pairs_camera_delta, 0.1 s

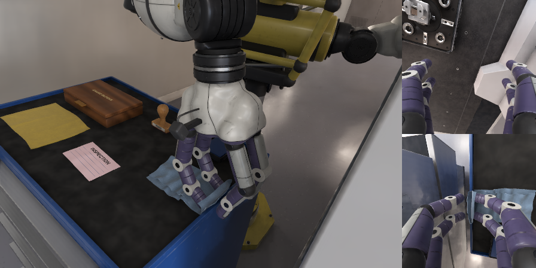R 40 122 541, 4 90 42, -78 -24 58, 24, tips 29 -25 234, 29 24 234, -29 24 233, -29 -24 234. L 868 99 540, -11 84 54, -91 -30 29, 202, tips 29 117 235, 29 -117 234, -29 -117 234, -29 117 234. Camera 417, 10 -84 -54

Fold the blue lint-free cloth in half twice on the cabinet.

R: position x=-3 y=-3 z=+1 rotation rx=-1.9 ry=+1.7 rz=-3.1 grip=-14 thumb thumb_x=+0 thumb_y=+9 thumb_z=-3 index index_x=+0 index_y=-13 index_z=-4 middle middle_x=+0 middle_y=-12 middle_z=-4 ring ring_x=+0 ring_y=+13 ring_z=-4 | L: position x=+0 y=-1 z=+0 rotation rx=+0.0 ry=+0.1 rz=-0.1
